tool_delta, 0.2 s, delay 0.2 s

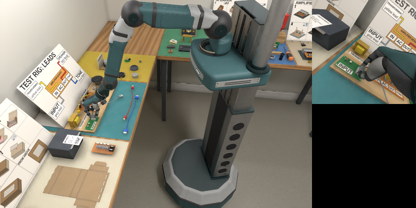R -358 868 824, -3 99 -17, -99 0 17, 6, tips 15 31 124, 16 61 125, 7 45 64. Base. Camera 1711, -1 69 72, 100 2 0

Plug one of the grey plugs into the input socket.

R511497454500500499512t500492500i499509501m499499508 B500500500
